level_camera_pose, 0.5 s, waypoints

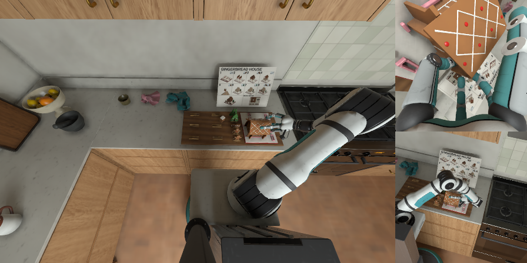R 477 727 518, -63 54 56, 5 -70 72, 35, tips 0 -26 146, 108 -35 133, 15 21 146, -15 21 146, -91 -29 145. Camera 851, 0 86 51, 100 0 0
R619682379437554556505430572035t500500500i500500500m500500500r500500500l500500500

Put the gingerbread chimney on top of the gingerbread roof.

R623670379447565554500436577046t500495500i504498496m504504501r496504501l478493484
